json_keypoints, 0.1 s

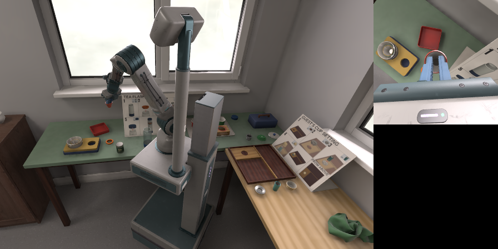R 544 -41 276, 49 -8 -87, -15 -99 1, 11. Base. Camera -393 771 917, 34 -75 -56, -89 -46 7
{"arm": {"points": [485.0, -31.1, 380.1, 546.0, -25.4, 275.7, 541.2, -56.1, 275.9]}, "base": [0.0, 0.0, 0.000]}

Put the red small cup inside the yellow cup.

{"arm": {"points": [509.7, 24.5, 339.0, 570.3, 42.4, 235.3, 570.0, 6.2, 235.2]}}
